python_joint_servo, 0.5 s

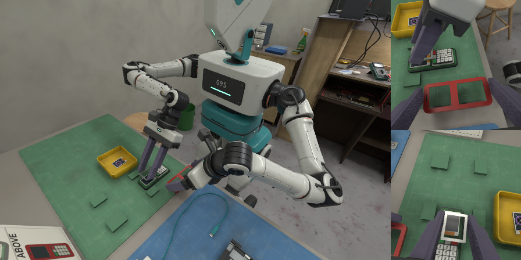R joints 93 14 -88 102 58 -88 -96, 532 15 41, 58 4 -81, 8 -100 0, 40. L joints 52 44 -36 107 -86 88 -35, 455 112 41, 5 -64 -77, -100 -7 0, 113. Torso joints 204. Base. Camera 726 409 538, -58 -54 -61, -70 71 4
right.servo_j([1.625, 0.241, -1.544, 1.788, 1.013, -1.539, -1.669])
right.gripper.move(0.040)
left.servo_j([0.910, 0.774, -0.635, 1.871, -1.495, 1.529, -0.607])
left.gripper.move(0.113)
torso.move(0.204)
base.move(0.000, 0.000, 0.000)

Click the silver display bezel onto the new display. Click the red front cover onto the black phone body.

right.servo_j([1.613, 0.215, -1.555, 1.744, 0.992, -1.513, -1.680])
right.gripper.move(0.001)
left.servo_j([0.909, 0.775, -0.634, 1.870, -1.493, 1.528, -0.608])
left.gripper.move(0.103)
